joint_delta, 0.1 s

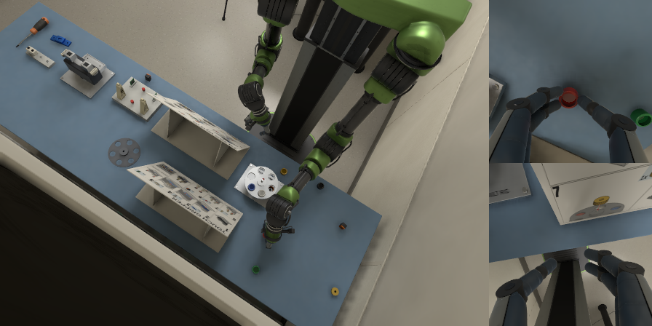R joints -14 -25 140 38 -98 120, 286 -101 91, 0 0 -100, -9 -100 0, 41, tips 0 -29 146, 12 29 146, -12 29 146. L joints -8 20 83 -24 -70 -141, 643 183 34, 0 0 -100, 88 48 0, 22, tips 0 19 145, 12 -19 147, -12 -20 147. Torso joints 639. Base. Camera 904 68 1328, -34 -10 -93, -54 84 11

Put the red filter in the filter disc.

R500499501500500500501t500499499i500499500m500499500 L476466607496423490486t500494498i500505498m500505499 B500500500
